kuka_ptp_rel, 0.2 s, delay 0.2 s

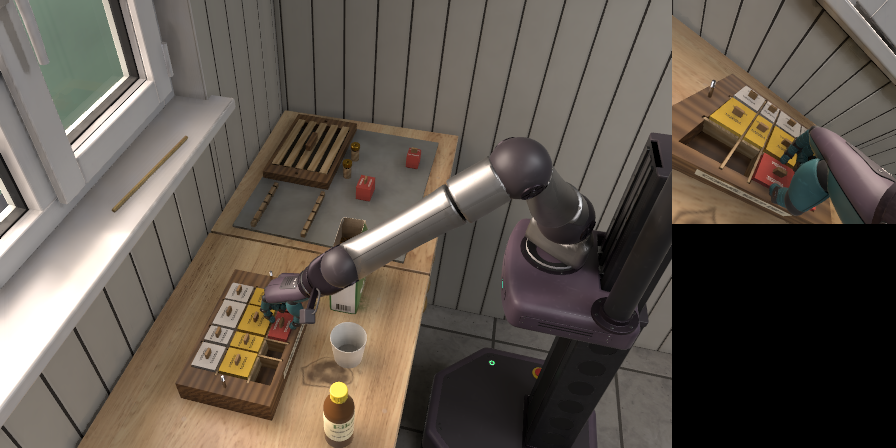R joints -55 44 -27 87 -22 23 61, 594 314 78, 7 -1 -100, 100 -5 7, 19, tips 15 22 124, 15 68 125, 6 43 71, -10 41 64, -22 40 58. Torso joints 681. Base. Camera 283 984 1052, 20 -70 -69, -96 -27 -1

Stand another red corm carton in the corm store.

PTP_REL {A1 0.84, A2 -3.03, A3 0.96, A4 -0.69, A5 0.22, A6 3.01, A7 -2.30}
GRIP(15.6)
SET_middle({middle_x 0.0, middle_y -0.1, middle_z 0.9})
